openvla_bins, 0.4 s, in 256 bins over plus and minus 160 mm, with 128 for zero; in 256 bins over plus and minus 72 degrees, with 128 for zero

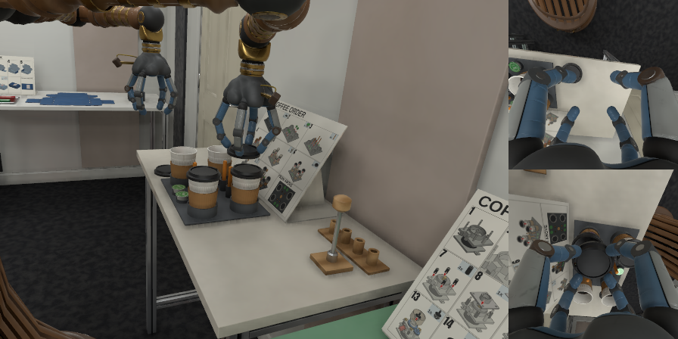R -25 -65 975, -11 93 35, -97 -18 18, 70, tips 0 -44 178, 45 0 178, 0 46 178, -46 0 178. L -349 -212 1268, -8 94 32, -97 -15 20, 92, tips 0 56 179, 56 0 179, 0 -56 179, -56 0 179. Base. Camera 453, 9 -94 -33

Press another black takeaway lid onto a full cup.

102 94 188 129 123 127 72 128 128 128 128 128 128 128 128 128 128 128 128 128 128 128 128 128 128 120 128 128 128 128 128 128 128 128 128 128 128 128 128 128 128
